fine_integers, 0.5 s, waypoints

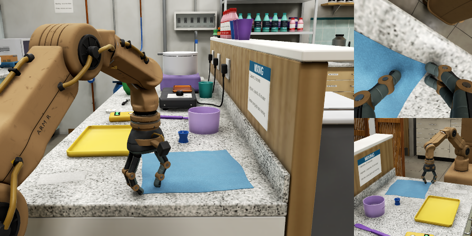R 408 -143 14, 0 0 -100, -55 84 0, 29, tips 0 -22 122, 10 22 123, -10 21 123. Camera -232 -214 320, 97 1 -25, 1 -100 -1
40754,-14303,1421,-8967,30108,-29,2927,0,-2239,12227,967,2164,12312,-967,2092,12267

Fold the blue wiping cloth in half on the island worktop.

40667,-14317,1128,-8941,30113,-36,20,0,-657,12123,967,807,12278,-967,792,12267
